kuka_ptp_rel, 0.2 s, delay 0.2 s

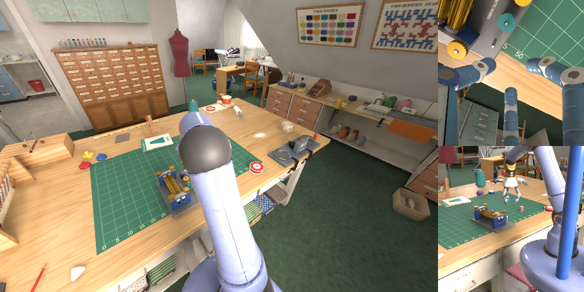R joints -7 24 -22 95 10 64 64, 518 -85 143, 0 0 -100, 13 -99 0, 42, tips 0 -29 147, 25 15 146, -26 15 147. Torso joints 530. Camera 14 105 689, 68 -42 -60, -52 -85 0

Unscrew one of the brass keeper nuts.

PTP_REL {A1 -2.27, A2 -0.72, A3 -1.40, A4 1.34, A5 0.28, A6 -0.56, A7 8.74}
GRIP(42.4)
